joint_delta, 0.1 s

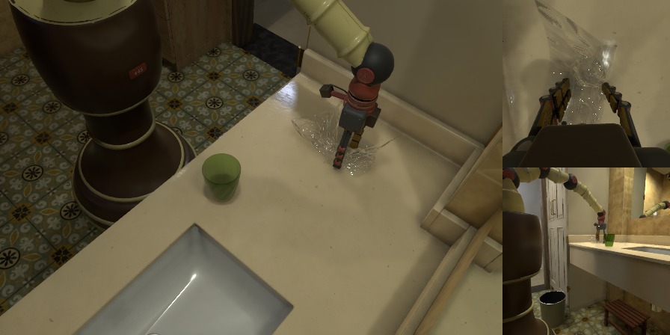R joints -11 59 25 39 0 57 -1, 812 157 803, 1 1 -100, 20 -98 -1, 70. Torso joints 244. Camera 1045 -508 1623, -37 46 -81, 75 66 3

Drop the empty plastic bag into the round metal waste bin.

R501504504501500493494492
